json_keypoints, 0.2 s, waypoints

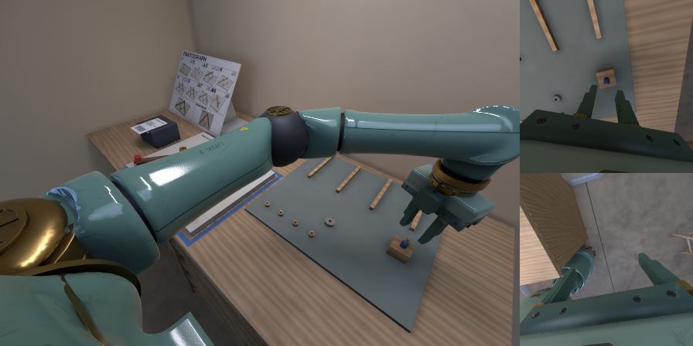R 381 -470 1098, 0 0 -100, 0 -100 0, 110. L 564 9 952, -1 1 -100, -44 -90 -1, 34. Base. Camera 159 58 1311, 56 53 -63, 69 -73 0
{"right": {"points": [381.0, -469.7, 1217.5, 381.1, -404.8, 1097.5, 381.1, -534.8, 1097.6]}, "left": {"points": [564.9, 7.8, 1072.1, 552.1, -14.7, 951.9, 575.7, 33.5, 952.3]}, "base": [0.0, 0.0, 0.000]}

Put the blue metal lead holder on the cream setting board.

{"right": {"points": [380.9, -469.4, 1217.7, 381.0, -404.4, 1097.7, 381.0, -534.4, 1097.7]}, "left": {"points": [567.6, 3.2, 1072.5, 555.8, -19.9, 952.3, 579.6, 28.2, 952.7]}}
